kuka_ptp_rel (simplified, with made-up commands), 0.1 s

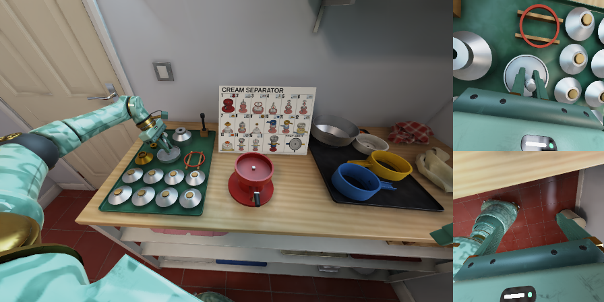R joints 96 71 -73 119 -130 131 -21, 400 -340 216, 0 0 -100, 37 -93 0, 110. L joints 64 67 -60 71 -106 95 -106, 505 459 63, 11 -41 -91, -97 -26 0, 15. Torso joints 327. Base. Head 23 43. Camera 147 32 508, 67 28 -68, 39 -92 0

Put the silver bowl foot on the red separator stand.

L: PTP_REL {A1 1.02, A2 0.49, A3 0.07, A4 1.37, A5 -0.46, A6 1.12, A7 0.90}
L: GRIP(0.2)
